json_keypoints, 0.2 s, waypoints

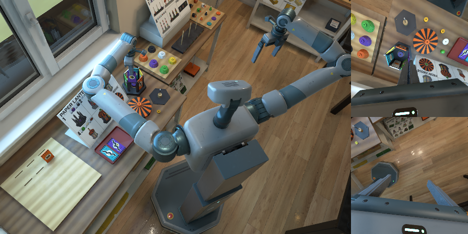R 360 -484 475, 0 0 -100, 0 -100 0, 128. L 696 175 238, 0 0 -100, -89 45 0, 3. Base. Camera -291 456 1490, 42 -28 -87, -41 -91 9
{"right": {"points": [360.5, -483.9, 595.2, 360.2, -409.6, 475.3, 360.3, -557.6, 475.0]}, "left": {"points": [696.2, 175.2, 358.1, 686.0, 180.1, 238.1, 706.3, 169.8, 238.1]}, "base": [0.0, 0.0, 0.000]}

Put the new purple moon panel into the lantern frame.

{"right": {"points": [360.5, -483.8, 595.1, 360.3, -409.6, 475.2, 360.4, -557.6, 475.0]}, "left": {"points": [701.6, 172.6, 356.1, 692.5, 177.1, 236.1, 710.4, 167.8, 236.1]}, "base": [0.0, -0.1, 0.000]}
